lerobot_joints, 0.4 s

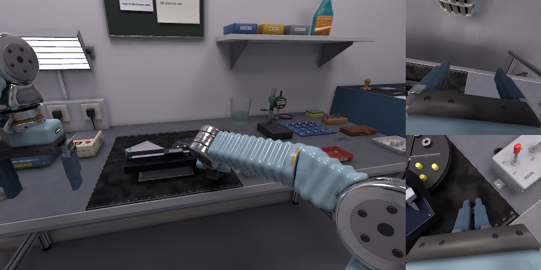R joints -16 15 10 94 -59 63 -108, 589 -195 820, 57 -31 -76, -49 -87 0, 12. L joints -25 12 0 60 -20 115 17, 425 203 959, 0 0 -100, 0 100 0, 94. Torso joints 255. Camera 63 -20 1194, 89 -21 -40, -22 -97 0
{"right_j1.pos": -15.7, "right_j2.pos": 15.5, "right_j3.pos": 9.7, "right_j4.pos": 93.7, "right_j5.pos": -59.5, "right_j6.pos": 63.3, "right_j7.pos": -107.8, "right_grip.pos": 12, "left_j1.pos": -24.7, "left_j2.pos": 12.4, "left_j3.pos": 0.2, "left_j4.pos": 59.7, "left_j5.pos": -20.2, "left_j6.pos": 115.2, "left_j7.pos": 17.4, "left_grip.pos": 100, "t1.pos": 254.8}

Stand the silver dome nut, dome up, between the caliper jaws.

{"right_j1.pos": -16.9, "right_j2.pos": 15.8, "right_j3.pos": 10.8, "right_j4.pos": 85.9, "right_j5.pos": -56.9, "right_j6.pos": 69.2, "right_j7.pos": -113.5, "right_grip.pos": 0, "left_j1.pos": -24.7, "left_j2.pos": 12.4, "left_j3.pos": 0.2, "left_j4.pos": 59.7, "left_j5.pos": -20.2, "left_j6.pos": 115.2, "left_j7.pos": 17.4, "left_grip.pos": 100, "t1.pos": 254.8}
